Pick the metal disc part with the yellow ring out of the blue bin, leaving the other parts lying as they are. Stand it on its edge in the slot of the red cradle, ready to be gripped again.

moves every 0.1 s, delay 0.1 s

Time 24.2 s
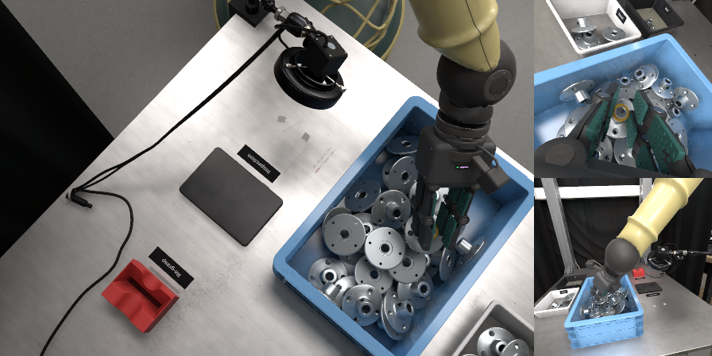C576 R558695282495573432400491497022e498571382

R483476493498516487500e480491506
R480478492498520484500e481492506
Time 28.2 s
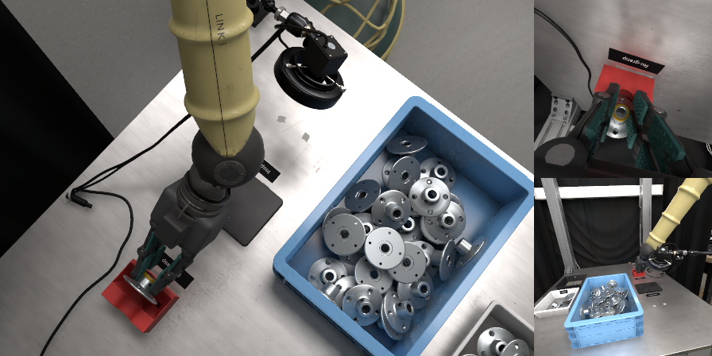C576 R463708269453570446576500435022e482574376

R500505500
hold
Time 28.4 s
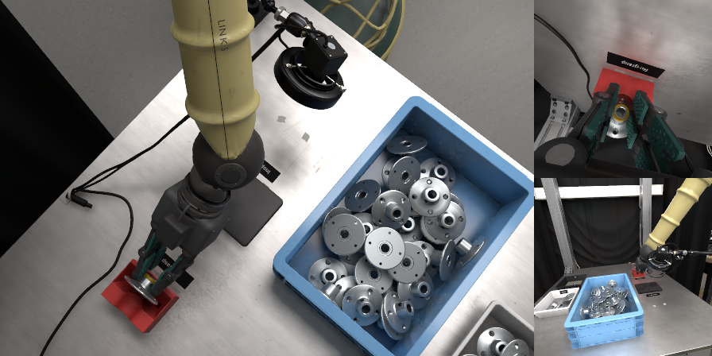C576 R463709269453570446576500435022e483575375

hold
hold
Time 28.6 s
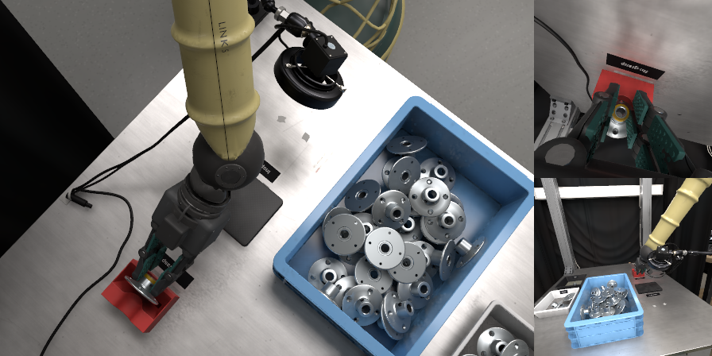C576 R463709269453570446576500435022e483575375

R500500501
R500500501500500500514
R500500500500500500510
R500499500
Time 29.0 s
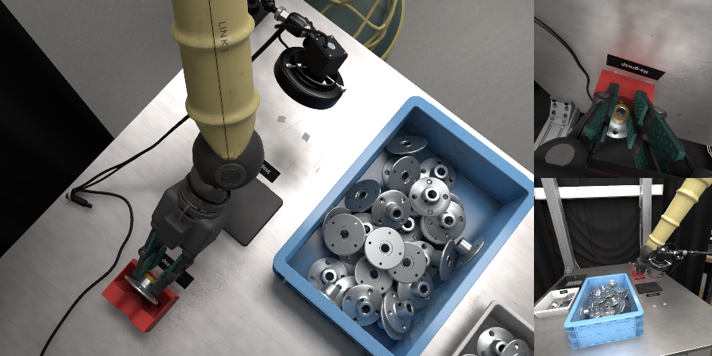C576 R463710269453570446576500435028e483575375

hold
R501499501500500500512
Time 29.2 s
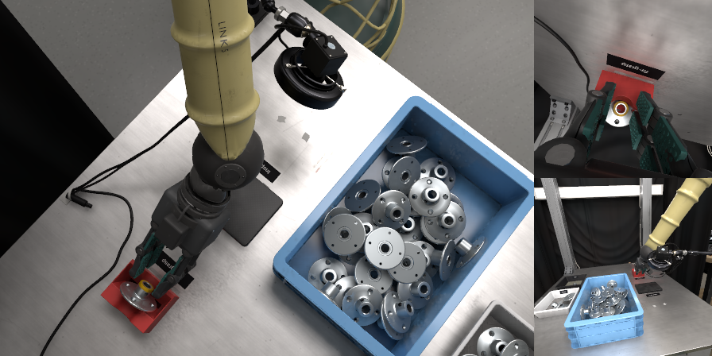C576 R463709269453570446576500435032e483575375

R502495503
R504490505500500500514
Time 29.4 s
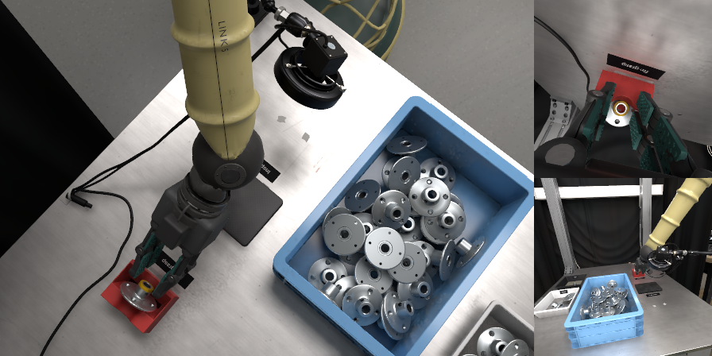C576 R463709269453570446576500435044e483574376

R507483507e497488512
R508477509500500500506
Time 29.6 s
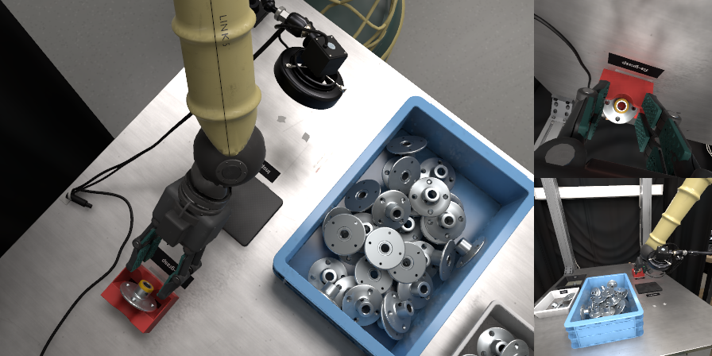C576 R464706270453570446576500435050e483572378

R508472509
R508468509500500500505
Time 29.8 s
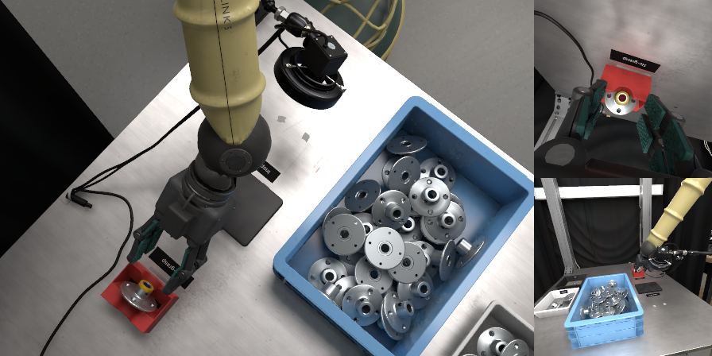C576 R466701272454570445576500435057e483568383

R507469508e492483521
R506472506
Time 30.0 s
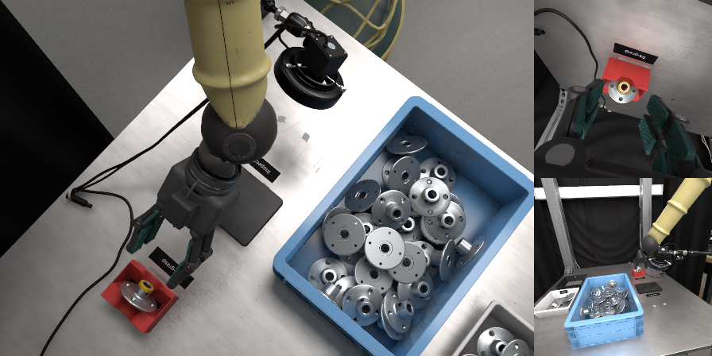C576 R467694274454570445576500436062e481564388

R504478504500501500503
R503484503
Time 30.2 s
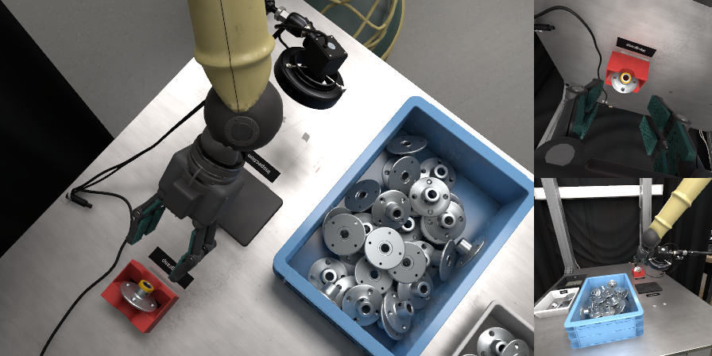C576 R468689275454570445576500436062e480562390

R502492502
hold
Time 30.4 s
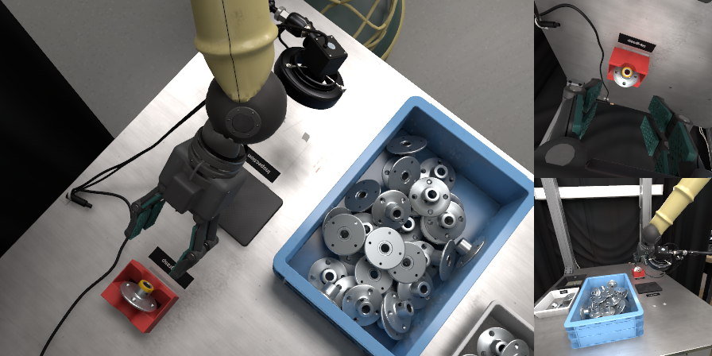C576 R469685276453570446576500435065e480560392

hold
R501499500
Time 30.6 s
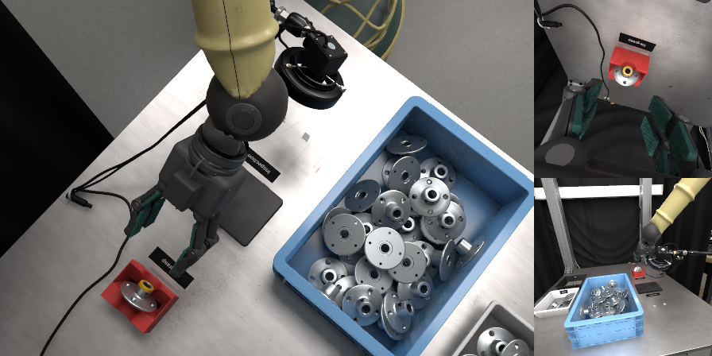C576 R469685276453570446576500435065e480560392

hold
hold
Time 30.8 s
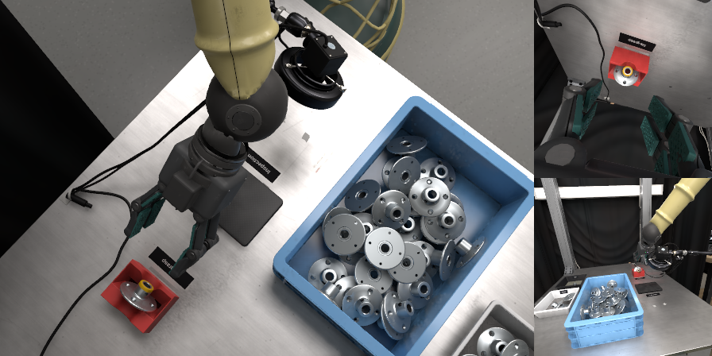C576 R469685276453570446576500435065e480560392

hold
hold
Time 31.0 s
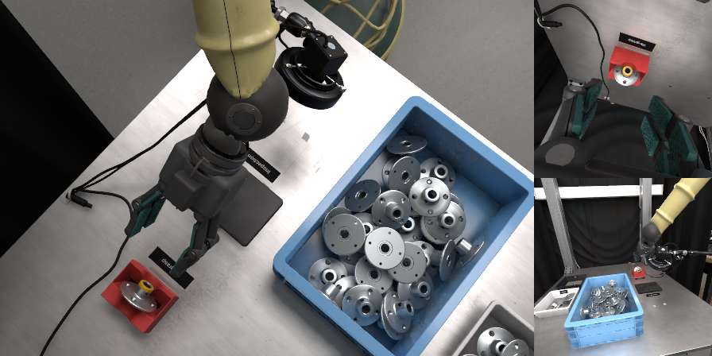C576 R469685276453570446576500435065e480560392

R500500500
hold
